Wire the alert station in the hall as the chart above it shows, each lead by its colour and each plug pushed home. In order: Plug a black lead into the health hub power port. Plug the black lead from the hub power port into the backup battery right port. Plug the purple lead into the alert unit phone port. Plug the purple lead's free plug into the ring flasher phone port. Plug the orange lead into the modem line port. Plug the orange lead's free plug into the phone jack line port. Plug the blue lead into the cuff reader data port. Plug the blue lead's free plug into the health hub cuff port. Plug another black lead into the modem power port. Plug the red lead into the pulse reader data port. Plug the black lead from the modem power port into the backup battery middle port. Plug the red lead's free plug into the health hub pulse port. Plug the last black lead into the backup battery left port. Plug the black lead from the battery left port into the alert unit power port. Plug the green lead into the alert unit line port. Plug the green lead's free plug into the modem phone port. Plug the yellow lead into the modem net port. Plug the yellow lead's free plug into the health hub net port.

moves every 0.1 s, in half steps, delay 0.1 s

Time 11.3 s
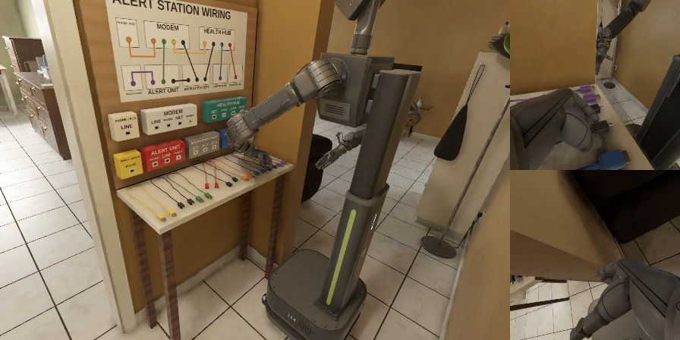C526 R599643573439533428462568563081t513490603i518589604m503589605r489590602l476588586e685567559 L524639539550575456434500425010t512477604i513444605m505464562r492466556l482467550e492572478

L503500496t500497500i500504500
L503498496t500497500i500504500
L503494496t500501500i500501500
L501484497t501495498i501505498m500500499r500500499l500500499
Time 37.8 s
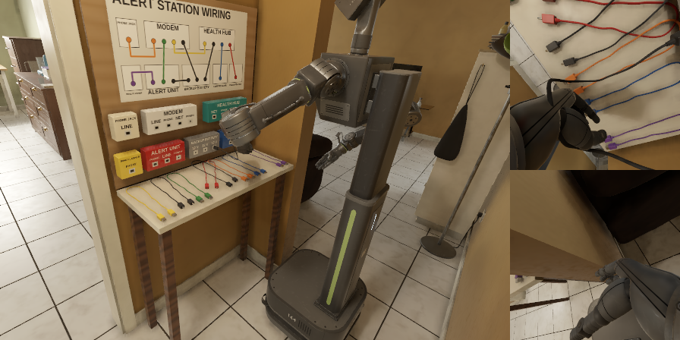C526 R599643572439533428462568563081t513490603i518589604m503589605r489590602l476588586e685567559 L499612531551540576503411545006t513473604i513446605m506464562r492466555l483468550e491558435

L563504526496524495500t500501500i500501500m500499500r500501500l500499500
L559504523497522495500l500500501e494518543
L551504520497520495500r500500501e487506539
L543502517496516497500e486498535
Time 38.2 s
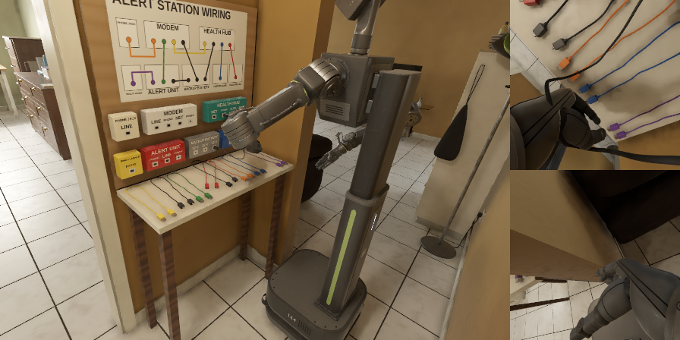C526 R599643572439533428462568563081t513490603i518589604m503589605r489590602l476588586e685567559 L511613536563540567507412547004t513472604i513449605m506463562r492467555l482467550e491564442

L529500511497512499500e490498525
L515500504499506498500t499500501e495498513
hold
hold
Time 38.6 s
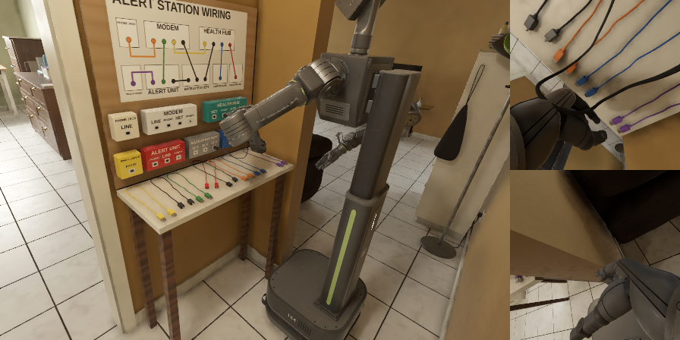C526 R599643573439533428462568563081t513490603i518589604m503589605r489590602l476588586e685567559 L515613538568540562508412547006t513474605i513448605m506463562r492466555l482467550e489563447

hold
hold
hold
hold
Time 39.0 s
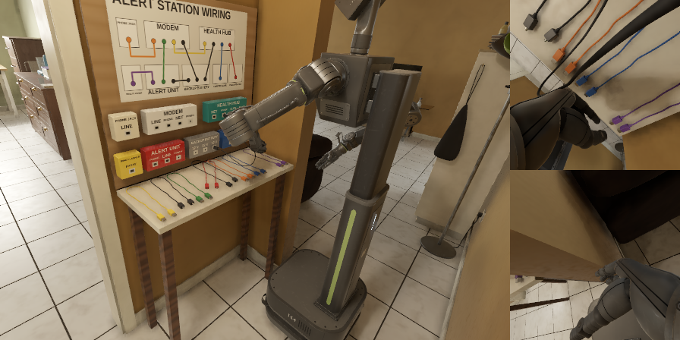C526 R599643572439533428462568563081t513490603i518589604m503589605r489590602l476588586e685567559 L515613538568540562508412547006t512474605i513448605m506463562r492466555l482467550e489563447

hold
hold
hold
hold
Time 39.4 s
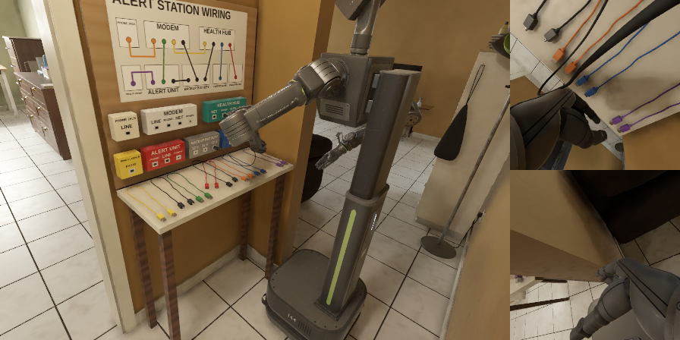C526 R599643572439533428462568563081t513490603i518589604m503589605r489590602l476588586e685567559 L515613538568540562508412547006t512474605i513448605m506463562r492466555l482467550e489563447

hold
L497488508513498514500t500502499i499498500
L494480516529496528500t500507499i499493500
L494480520544494541500i500493500
L500488520552496549500
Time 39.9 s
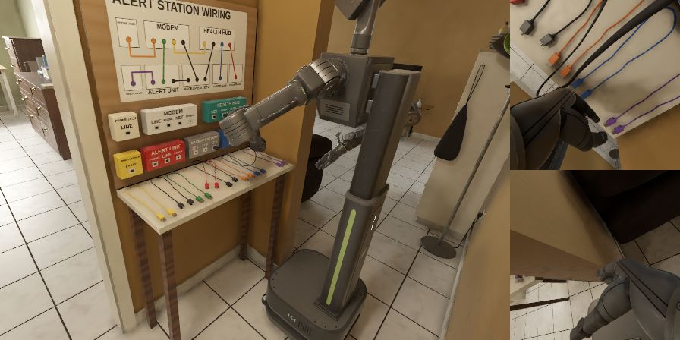C526 R599643573439533428462568563081t513490603i518589604m503589605r489590602l476588586e685567559 L514611540562540567517409538012t512478604i512444605m506463562r492466555l482467550e489563446

L516494525560504552500
L531498532564512552500
L540500539568518550500
L545500539569522547500
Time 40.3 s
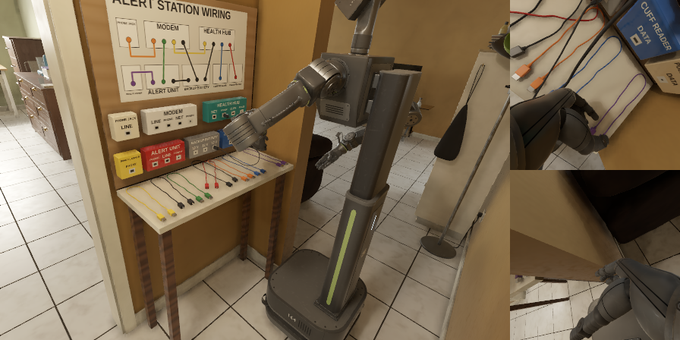C526 R599643572439533428462568563081t513490603i518589604m503589605r489590602l476588586e685567559 L517610546553532578548412503017t512481604i513441605m506463562r492466555l482467550e493564439

L547502535568528546500
L549502530567532544500
L550502523566538542500
L552502517564542543500
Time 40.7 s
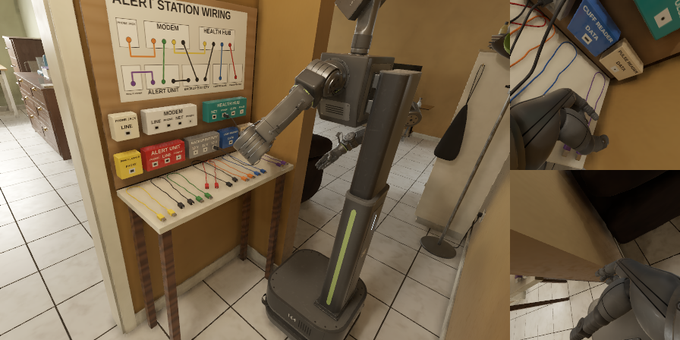C526 R599643572439533428462568563081t513490603i518589604m503589605r489590602l476588586e685567559 L525609553561515578567437460017t512481604i513441605m506463562r492466555l482467550e501573437

L551502514563546539500
L550502512560550538500
L545500512555554538500e481508553
L545500512553558537500e471504566
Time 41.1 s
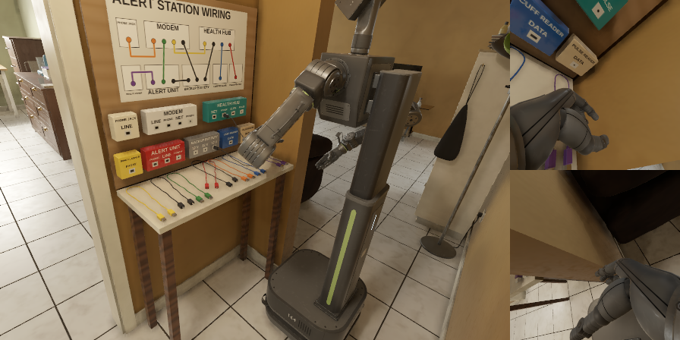C526 R599643572439533428462568563081t513490603i518589604m503589605r489590602l476588586e685567559 L535609555579506561560477423017t512481604i513441605m506463562r492466555l482467550e504578441

L544498513546564536500e465496581
L542498514541568536500e460490594
L541500516536570538500
L537506518532572540500
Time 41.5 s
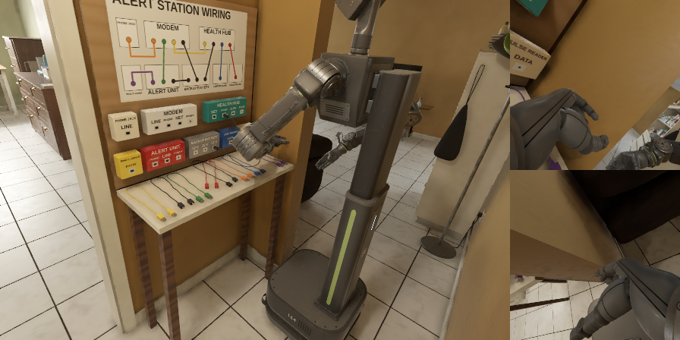C526 R599643572439533428462568563081t513490603i518589604m503589605r489590602l476588586e685567559 L544609557595513528526513404017t512481604i513441605m506463562r492466555l482467550e498578454

L527524516521572545500
L514546511512570550500
L495558509505566553500
L477560508500562557500
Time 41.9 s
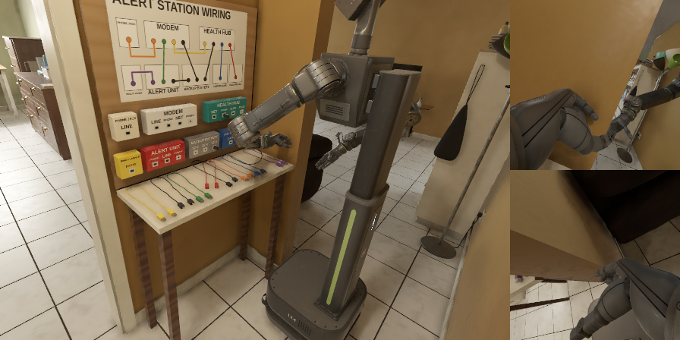C526 R599643573439533428462568563081t513490603i518589604m503589605r489590602l476588586e686567559 L548616558592538489478526406017t512481604i513441605m506463562r492466555l482467550e493574475

L465554505497556554500
L457548502492548550500
L458540500493538541500
L462530498494528534500
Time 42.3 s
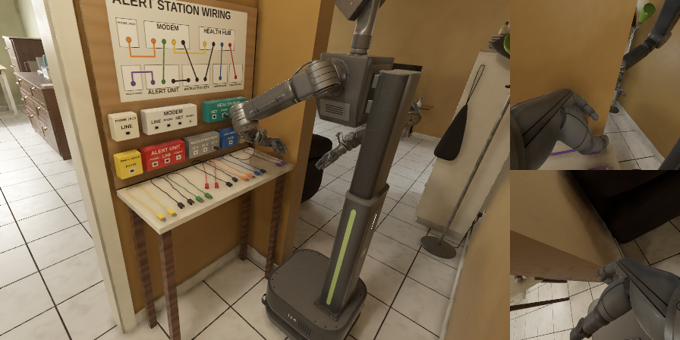C526 R599643573439533428462568563081t513490603i518589604m503589605r489590602l476588586e686567559 L542627558567563460442510420017t512481604i513441605m506463562r492466555l482467550e492567493

L474516497495518522500
hold
hold
L499500498501500502500
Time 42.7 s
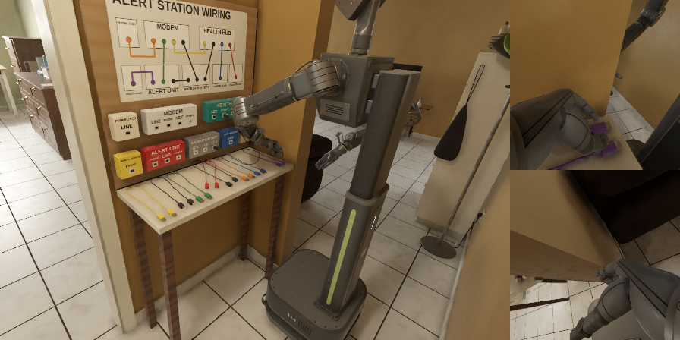C526 R599643573439533428462568563081t513490603i518589604m503589605r489590602l476588586e686567559 L537630558554569451433500426017t512481604i513441605m506463562r492466555l482467550e493563500

hold
hold
hold
hold
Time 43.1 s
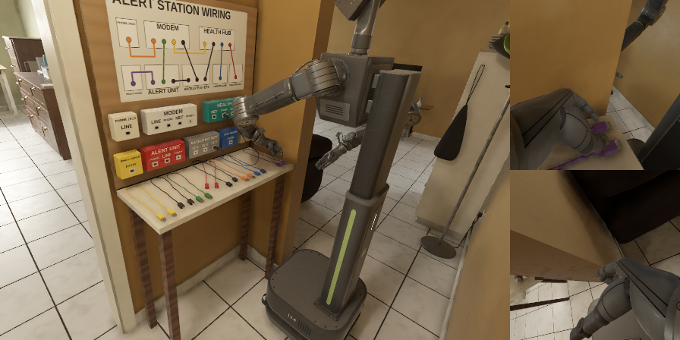C526 R599643573439533428462568563081t513490603i518589604m503589605r489590602l476588586e686567559 L537630558553569452433500426017t512481604i513441605m506463562r492466555l482467550e493563500

hold
L525516506
L545534512
L541540512
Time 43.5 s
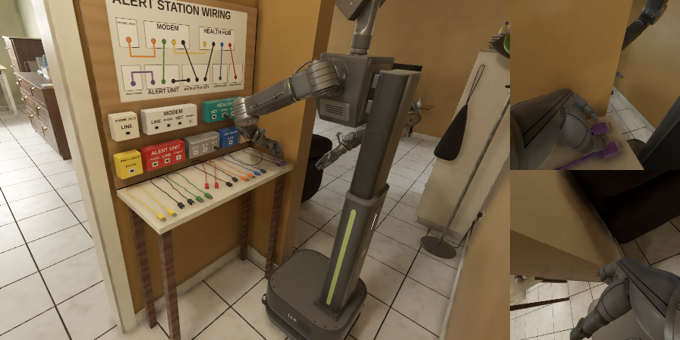C526 R599643573439533428462568563081t513490603i518589604m503589605r489590602l476588586e686567559 L539632559554569452433500426017t512481604i513441605m506463562r492466555l482467550e493563501

L520536506
L504524500
L501516497t501498501i500503500
L498508496t501496501i500505500
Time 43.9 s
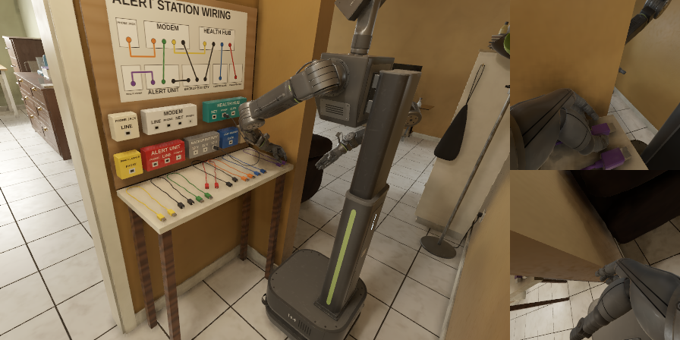C526 R599643573439533428462568563081t513490603i518589604m503589605r489590602l476588586e686567559 L543638560554569451433500426017t512481604i513441605m506463562r492466555l482467550e499568504

L500504496t500495500i500505500
L503502496t500494500i500505500
L503502496t500495500i500505500
Lt500495500i500505500
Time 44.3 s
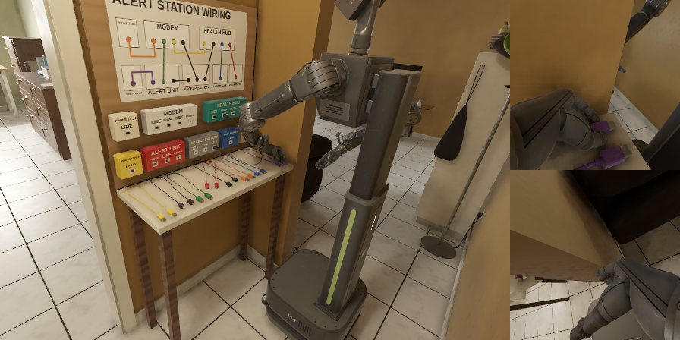C526 R599643573439533428462568563081t513490603i518589604m503589605r489590602l476588586e686567559 L543639560554569452433500426008t513475605i513447606m506463562r492466555l482467550e499569505

L502500495i501506500
L502496495t500493498i501507498l500500499
L500494496t501486495i502514494m500501498r500500498l500500498
L501484497t502480492i503519491m500500497
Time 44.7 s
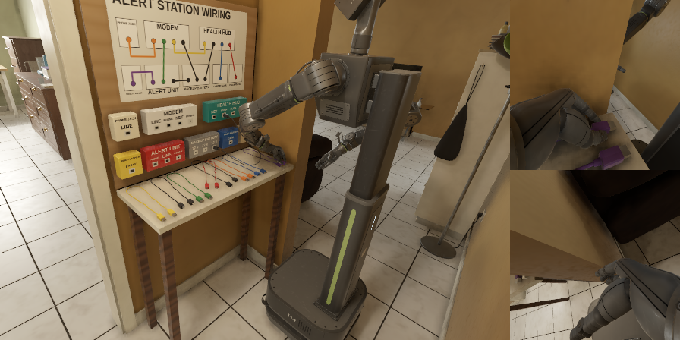C526 R599643573439533428462568563081t513490603i518589604m503590605r489590602l476588586e686567559 L543639560554569452433500426005t513474605i513449606m506463562r492466555l482467550e499569504

L499474498r500500497l501500498
L499462498t502480492m500500497l501500498
L497458499r500500498
L499468498t502480493m500500497r500500498l500500498
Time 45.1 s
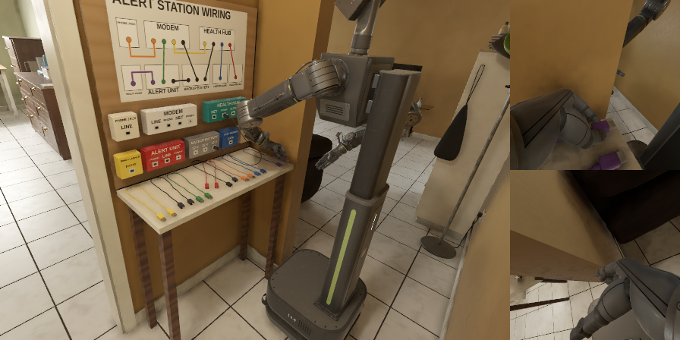C526 R599643573439532428462568563081t513490603i518589604m503589605r489590602l476588586e686567559 L543634560553569452433500426004t513473604i513450605m506463558r492466552l483467547e497566503

hold
Li503519492m500500497r500500498l500500498
hold
Lm500500498r499500498l500499498
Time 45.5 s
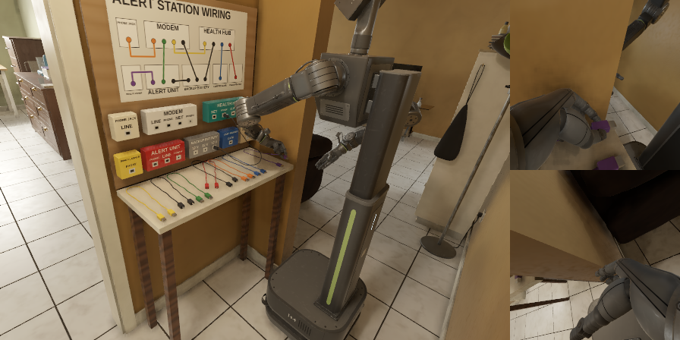C526 R599643573439532428462568563081t513490603i518589604m503589605r489590602l476588586e686567559 L543631560553569452433500426003t512472604i516450605m506463555r492466550l482467545e495564503

hold
hold
Lm500499499r500499499l500499499
L498500496
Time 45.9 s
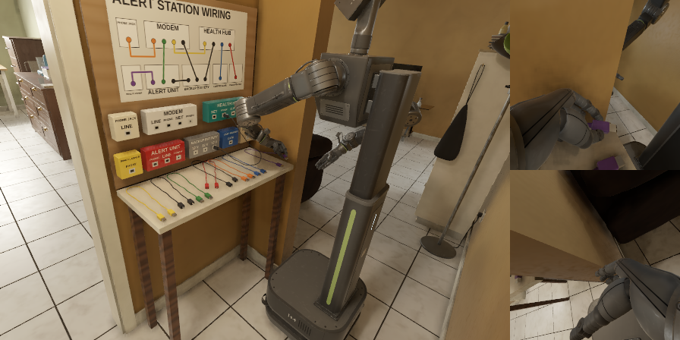C526 R599643573439533428462568563081t513490603i518589604m503589605r489590602l476588586e686567559 L543631560554569452433500426002t509471604i519450606m506463554r491466549l482466544e495564503

hold
hold
Lr500499499
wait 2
L507488501501484488500t505483494i497518493r500499499l500499500
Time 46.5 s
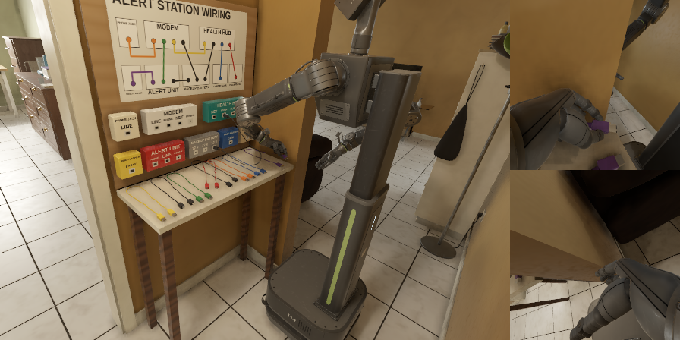C526 R599643573439533428462568563081t513490603i518589604m503589605r489590602l476588586e686567559 L543631560554569452433500426002t509471604i519450605m506462553r492465547l482465543e495564502

L512478507502468477500t505485494i497516493
L514468511501452464500t506485495
L513460514500442458500i502517494
L506456513498436453500t504484495i502516494
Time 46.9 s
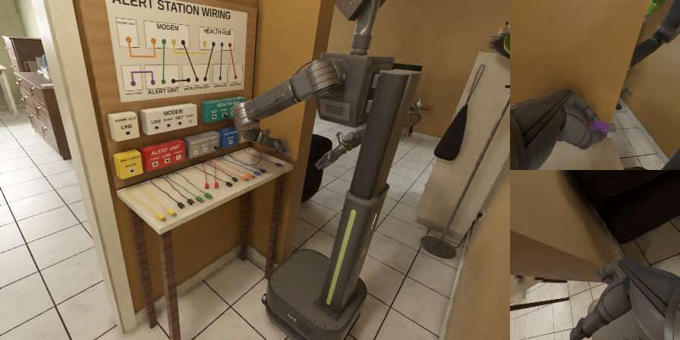C526 R599643573439532428462568563081t513490603i518589604m503589605r489590602l476588586e686567559 L546627562572560465450510414004t510472604i513450605m506462553r492464547l482465543e493567496

L500452509496432449500t504484495
L489450505494432445500t503485495
L479448499493434443500
L463444491493434442500i503515494
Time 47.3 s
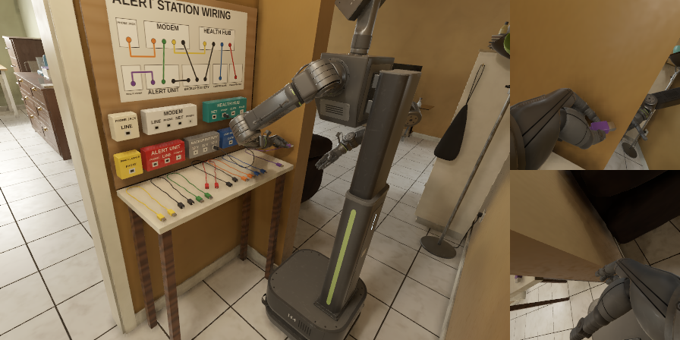C526 R599643573439532428462568563081t513490603i518589604m503589605r489590602l476588586e686567559 L546617565594533499494516402004t511472604i513449606m506462553r492464547l482465543e493574480

L450440484492436440500
L437434474493436437500
L429428462494438436500i502515495
L420424447497442437500
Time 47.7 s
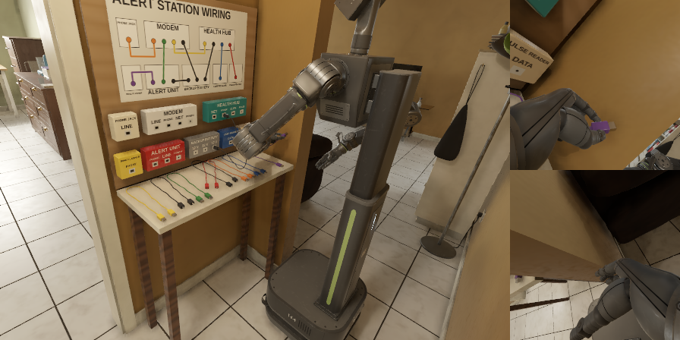C526 R599643573439533428462568563081t513490603i518589604m503589605r489590602l476588586e685567559 L536605564593498537537506407004t511472604i514450605m506462553r492464547l482465543e498580461

L413420432502446437500
L409420419507452439500
L409422410509456445500e565490390
L408430404510460451500
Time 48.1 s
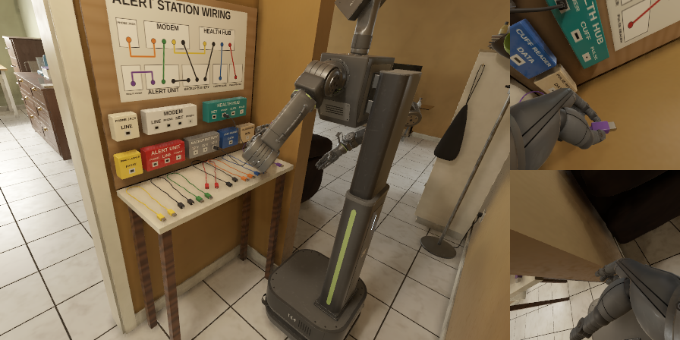C526 R599643572439532428462568563081t513490603i518589604m503589605r489590602l476588586e685567559 L520589552569467564564487424004t511472604i514449606m506462553r492464547l482465543e508581439

L407438400511464457500
L402456396507466463500
L398474395501466469500
L394500397493468475500
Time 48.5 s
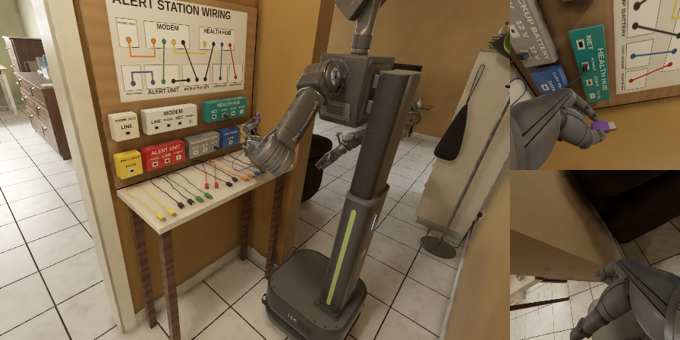C526 R599643572439532428462568563081t513490603i518589604m503589605r489590602l476588586e686567559 L502579534543450575574472439004t511472604i514449606m506462553r492464547l482465543e516574421

L392520401484468476500e520442444
L388538407477468480500
L385550415469466481500
L379556426459468484500
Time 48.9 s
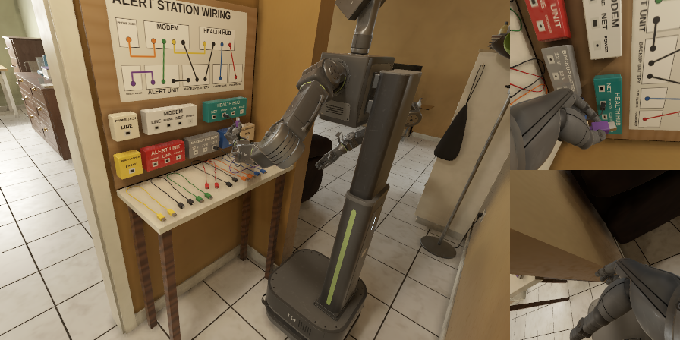C526 R599643572439533428462568563081t513490603i518589604m503590605r489590602l476588586e685567559 L481583516521455587579456458004t511472604i514449606m506462553r492464547l482465543e519562410

L375560437450468484500
L374562449441468483500
L377562458434468487500
L384558464427466490500e514556525
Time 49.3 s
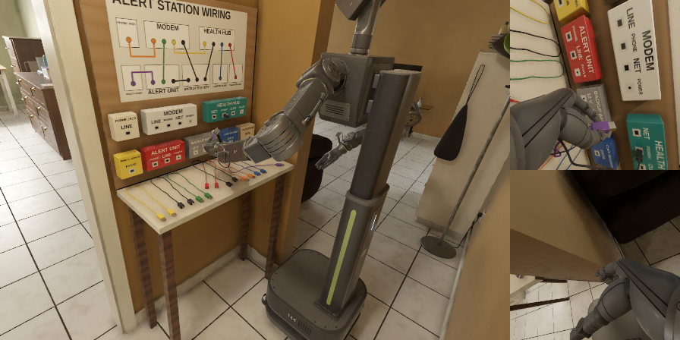C526 R599643572439533428462568563081t513490603i518589604m503589605r489590602l476588586e685567559 L458595505500484599579439490004t511472604i514449606m506462553r492464547l482465543e517556407

L393554464423466492500
L399548455423462496500
L403542444425458500500
L402534427434454505500e479544550
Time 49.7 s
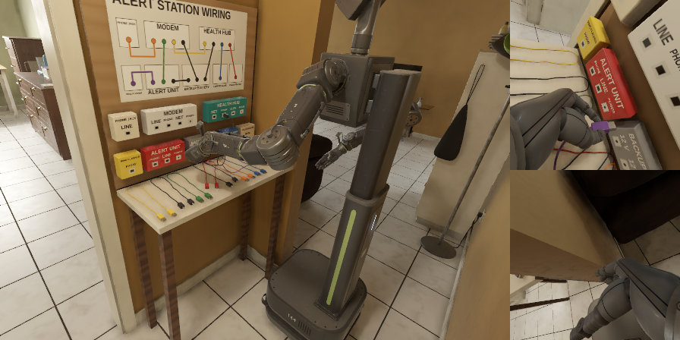C526 R599643572439533428462568563081t513490603i518589604m503589605r489590602l476588586e685567559 L439607498480530593574442534004t511472604i514449606m506462553r492464547l482465543e518565413

L400526414442452507500e470528545
L407526415455458508500e471520542
L422530433466466507500e475522545
L444538469480478505500e480526547
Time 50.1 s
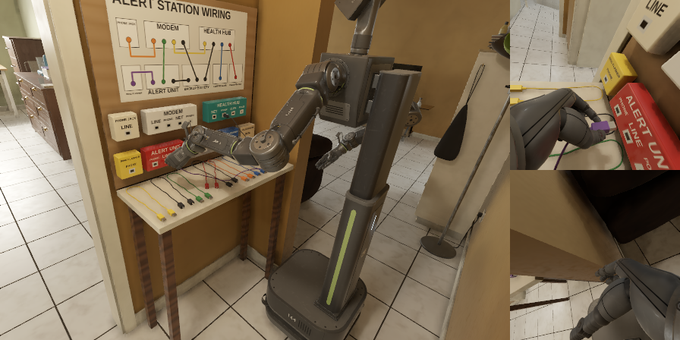C526 R599643572439533428462568563081t513490603i518589604m503589605r489590602l476588586e685567559 L421613483457557570561461569004t511472604i514449606m506462553r492464547l482465543e513571421

L465542501490488502500t504486495
L484532512
hold
hold
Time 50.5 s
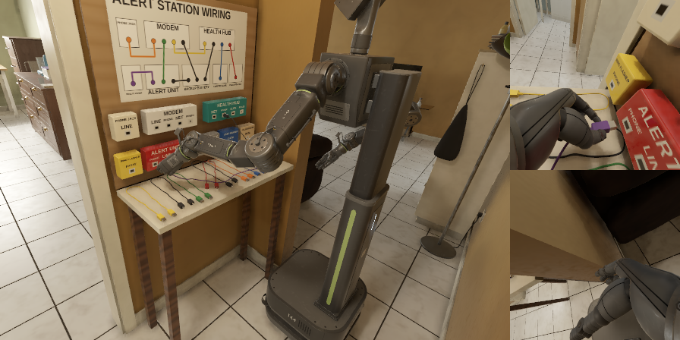C526 R599643572439533428462568563081t513490603i518589604m503589605r489590602l476588586e685567559 L414620481451560563557467575004t512472604i514449606m506462553r492464547l482465543e510575428

hold
hold
Lt501486496
L501498502
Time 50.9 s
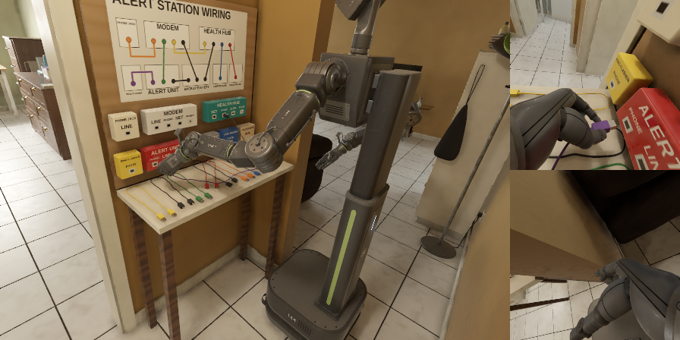C526 R599643572439533428462568563081t513490603i518589604m503589605r489590602l476588586e685567559 L414620481451560563556467576004t513472604i514449606m506462553r492464547l482465543e510575429

L502498504
hold
hold
hold
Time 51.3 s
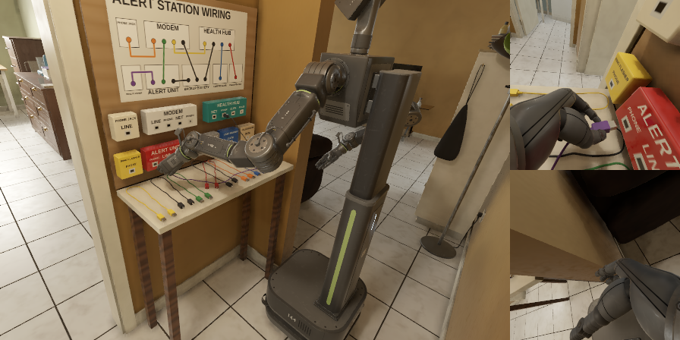C526 R599643572439533428462568563081t513490603i518589604m503589605r489590602l476588586e685567559 L414620482451561563556467576005t512473605i514449606m506462553r492464547l482465543e510576429

hold
hold
hold
L497498504486502504500
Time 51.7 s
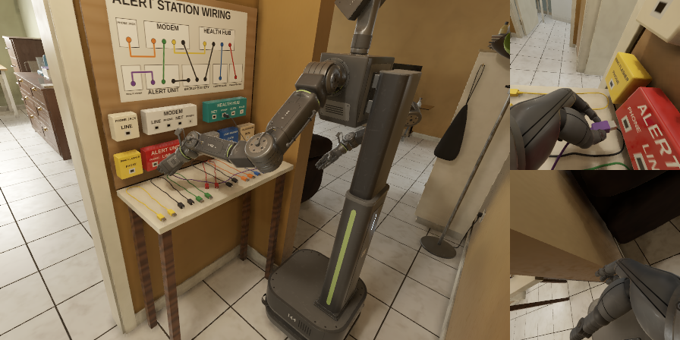C526 R599643572439533428462568563081t513490603i518589604m503589605r489590602l476588586e685567559 L414620482451560563556467576005t512473605i514449606m506462553r492464547l482465543e510576429

L494496507475504507500
L492494511468504511500
L492494511465504510500
L492494511463506511500
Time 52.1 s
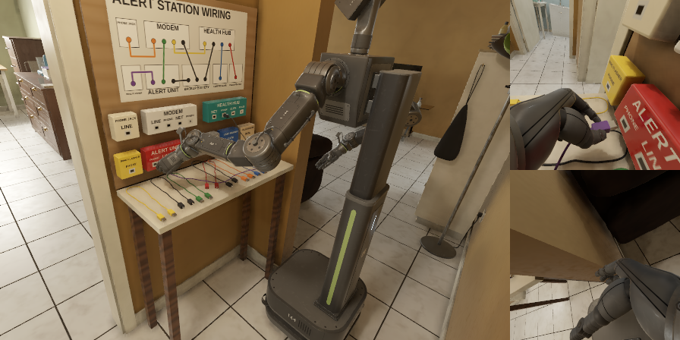C526 R599643572439533428462568563081t513490603i518589604m503589605r489590602l476588586e685567559 L413620483450567554559481578005t512473605i514450606m506462553r492464547l482465543e508576431

L492494511466506512500
L492496511477504508500
L492496511
L494498507
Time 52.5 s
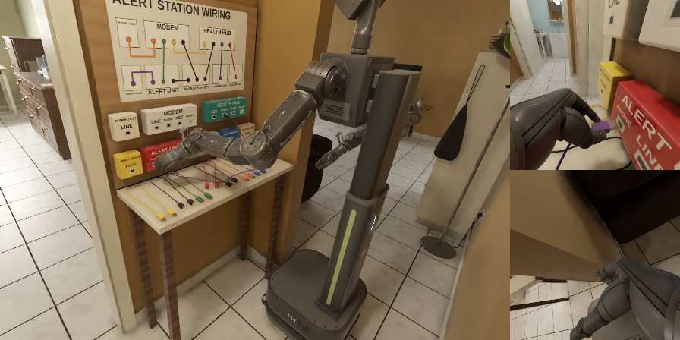C526 R599643572439533428462568563081t513490603i518589604m503589605r489590602l476588586e685567559 L411619484447574543562499578005t512473605i514450606m506462553r492464547l482465543e506577435

hold
hold
Lt500485495i502515494
hold
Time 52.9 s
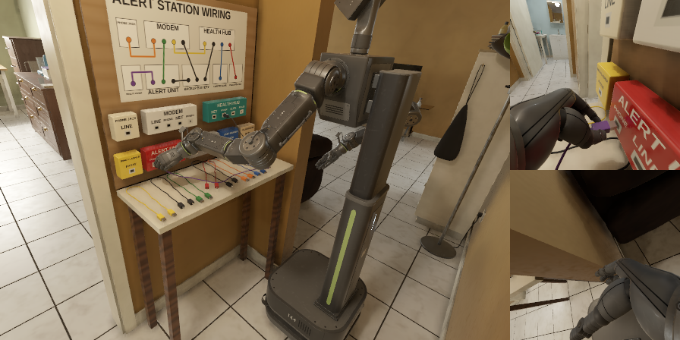C526 R599643572439533428462568563081t513490603i518589604m503589605r489590602l476588586e685567559 L410619485447574542562499578005t512473605i514450606m506462553r492464547l482465543e505577437

hold
hold
L500500500
L498500501
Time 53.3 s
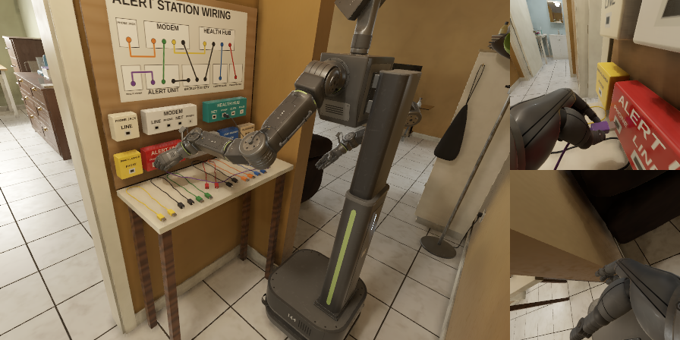C526 R599643572439533428462568563081t513490603i518589604m503589605r489590602l476588586e685567559 L410619485447574542562499578004t510473604i513450606m506462553r492464547l482465543e505577437

L496500502
L495498504
L494498507500496500500
L495498509500492500500
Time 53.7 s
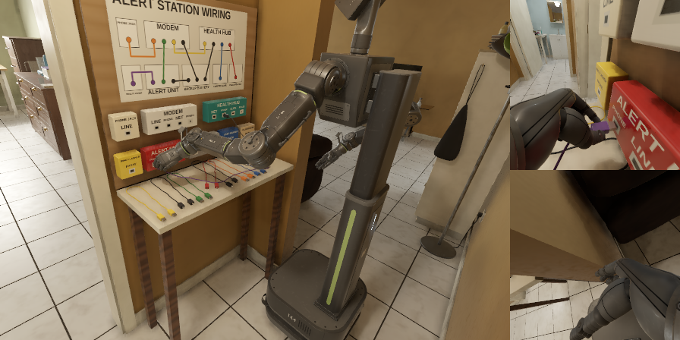C526 R599643572439533428462568563081t513490603i518589604m503589605r489590602l476588586e685567559 L409619486447574542562499578004t510473604i513450606m506462553r492464547l482465543e505578438

Lt503485495
L500498504
hold
hold
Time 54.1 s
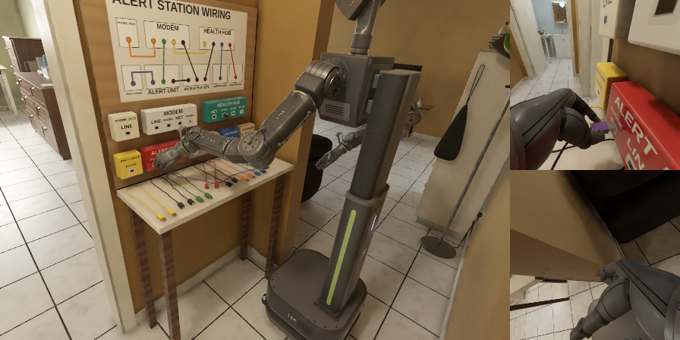C526 R599643572439533428462568563081t513490603i518589604m503589605r489590602l476588586e685567559 L409619486446574540559499581004t510472604i513449606m506462553r492464547l482465543e504578440

L494500507499494498500t505480493i504521491
L491498513500490496500t505478492i504522490e486500526
L488498517500486496500e483500534
L488498517500486496500i504522490
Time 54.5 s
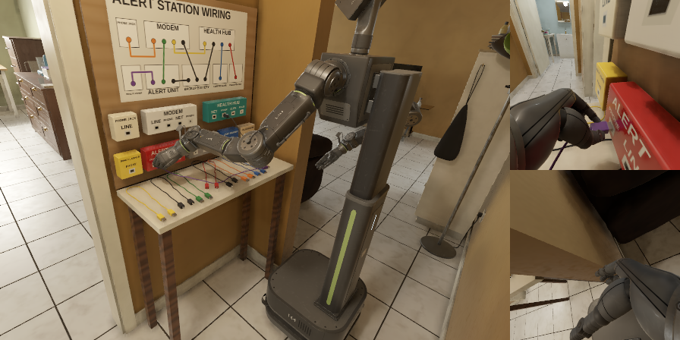C526 R599643572439533428462568563081t513490603i518589604m503589605r489590602l476588586e685567559 L408619487446575538556498583004t509472604i513450606m506462553r492464547l482465543e504579442

L488498517501490497500t506479492
L490498516501492497500t508479492
L491500513
hold
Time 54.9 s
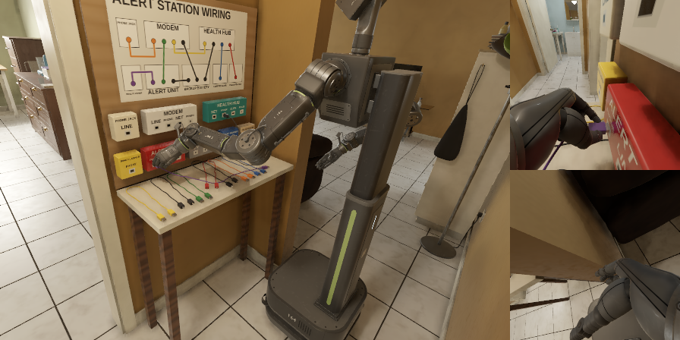C526 R599643572439533428462568563081t513490603i518589604m503589605r489590602l476588586e685567559 L407619488445576534550497587002t506470603i513449606m506462553r492464547l482465543e502579447

Lt511481493
hold
hold
L493502510506498504500
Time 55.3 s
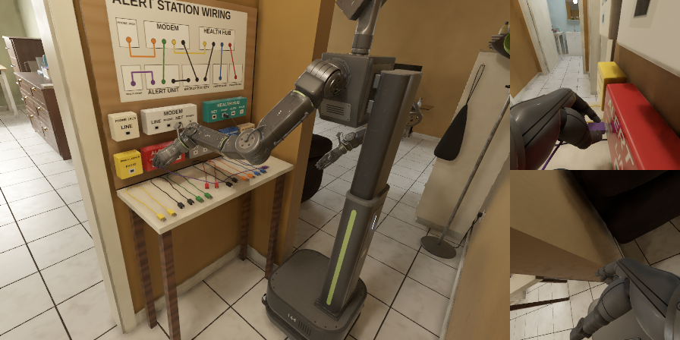C526 R599643572439533428462568563081t513490603i518589604m503589605r489590602l476588586e685567559 L407619488445576534549497587002t506470603i513449606m506462553r492464547l482465543e501579448

L493500510510496507500t512481493
L494498511510496507500
L493496510507496506500
L493496508
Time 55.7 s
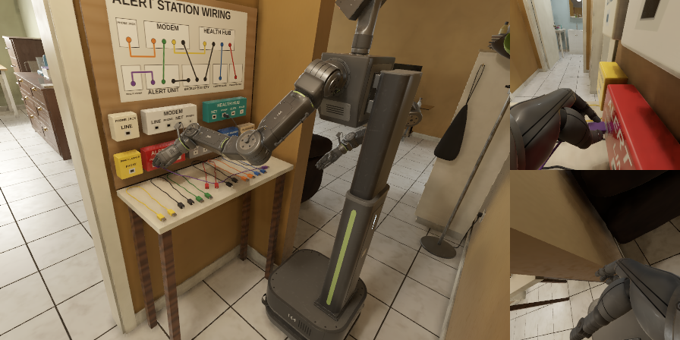C526 R599643572439533428462568563081t513490603i518589604m503589605r489590602l476588586e685567559 L407618489442573536547494588003t507470604i513449606m506462553r492464547l482465543e502580448

L492498506504500503500
L492500506t512480492
L492502506
L494504507
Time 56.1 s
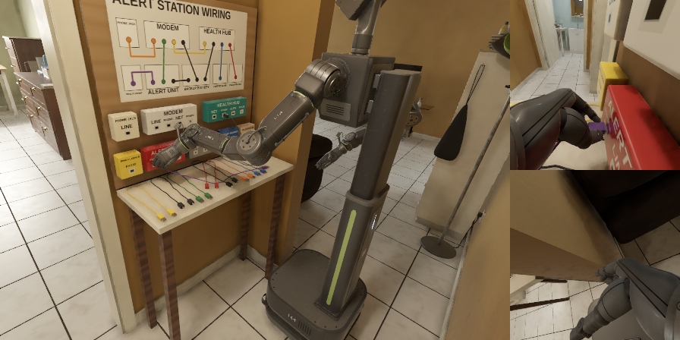C526 R599643572439533428462568563081t513490603i518589604m503589605r489590602l476588586e685567559 L407618489441572537547493588003t508470604i514449606m506462553r492464547l482465543e502580448

L497504508
L498502510
L498500510t512481492
L498498510
